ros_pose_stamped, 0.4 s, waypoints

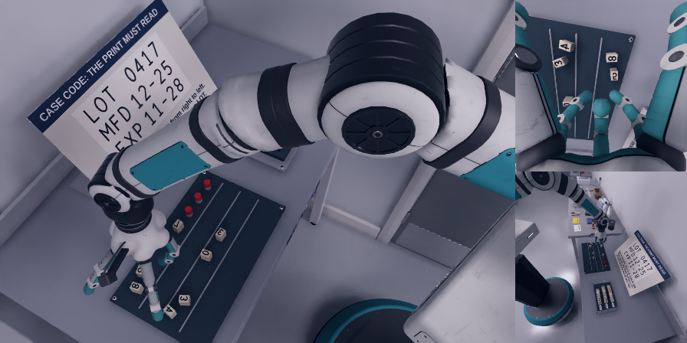R 558 407 76, -4 7 -100, 91 -41 -7, 92, tips 0 -119 127, 112 -36 129, 14 18 147, 13 -17 94, -22 -7 147. Base. Camera 194 454 849, 41 -37 -83, -66 -75 0
pose: {position: {x: 0.5585, y: 0.4066, z: 0.0761}, orientation: {x: -0.840, y: -0.542, z: -0.001, w: 0.042}}
gripper: {position: 0.0920}
thumb: {thumb_x: 0.0000, thumb_y: -0.1186, thumb_z: 0.1269}
index: {index_x: 0.1118, index_y: -0.0364, index_z: 0.1293}
middle: {middle_x: 0.0137, middle_y: 0.0177, middle_z: 0.1466}
ring: {ring_x: 0.0126, ring_y: -0.0167, ring_z: 0.0937}
little: {little_x: -0.0218, little_y: -0.0068, little_z: 0.1468}
base: {forward: 0.0000, left: 0.0000, turn_left: 0.000}

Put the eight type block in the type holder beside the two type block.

pose: {position: {x: 0.5514, y: 0.4602, z: 0.0541}, orientation: {x: -0.833, y: -0.552, z: -0.001, w: 0.044}}
gripper: {position: 0.0919}
thumb: {thumb_x: 0.0000, thumb_y: -0.1187, thumb_z: 0.1268}
index: {index_x: 0.1116, index_y: -0.0367, index_z: 0.1295}
middle: {middle_x: 0.0144, middle_y: 0.0175, middle_z: 0.1461}
ring: {ring_x: 0.0126, ring_y: -0.0168, ring_z: 0.0942}
little: {little_x: -0.0217, little_y: -0.0066, little_z: 0.1468}
base: {forward: -0.0001, left: -0.0001, turn_left: 0.000}
